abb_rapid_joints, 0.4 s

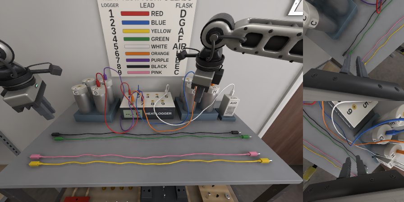R joints 116 41 -97 99 -85 94 0, 482 -189 991, 25 -10 -96, 81 -53 27, 17. L joints 109 67 -92 105 -86 92 -29, 452 326 956, 22 -1 -98, -90 -39 -20, 17. Torso joints 297. Base. Head -3 31. Camera 130 -4 1193, 85 -4 -52, -4 -100 0
T_ROB_R: MoveAbsJ [115.7,40.8,-97.2,99.4,-84.8,93.8,-0.2], vmax, fine, tool0;
T_ROB_R: g_MoveTo 16.9;
T_ROB_L: MoveAbsJ [108.8,67.1,-92.4,105.1,-86.4,92.3,-29.1], vmax, fine, tool0;
T_ROB_L: g_MoveTo 16.9;
Set_torso [297.1];
Set_base [0.0,0.0,0.0];
Set_head [-2.5,31.5];

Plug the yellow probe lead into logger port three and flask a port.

T_ROB_R: MoveAbsJ [116.5,51.6,-101.0,110.0,-86.9,103.0,-12.6], vmax, fine, tool0;
T_ROB_L: MoveAbsJ [108.2,68.8,-95.4,112.2,-92.1,99.8,-33.3], vmax, fine, tool0;
Set_base [-0.1,0.0,0.0];
Set_head [-2.4,31.6];
